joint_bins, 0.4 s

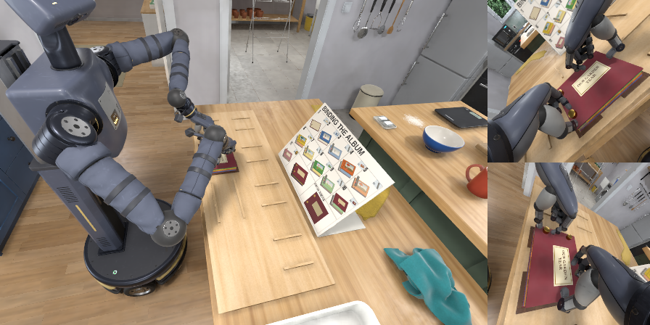R joints 46 34 -51 113 61 -75 -2, 477 -53 55, 0 0 -100, 46 89 0, 32, tips 16 14 109, 16 79 109, 6 44 75, -10 40 66, -21 39 60. L joints 98 34 -118 132 39 -72 103, 429 71 51, 1 -1 -100, -98 18 -1, 14, tips 15 -27 124, 15 -66 125, 6 -45 68, -10 -41 61, -21 -40 55. Torso joints 633. Base. Camera 369 -740 725, 21 68 -71, 97 -22 7

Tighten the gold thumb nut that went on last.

128 128 128 128 128 128 128 87 128 128 128 128 128 128 128 128 128 128 128 128 128 128 128 128 128 128 128 128 128 128 59 128 126 128 128 128 128 128 129 131 128 128 129 128 129 131 128 128 128 128
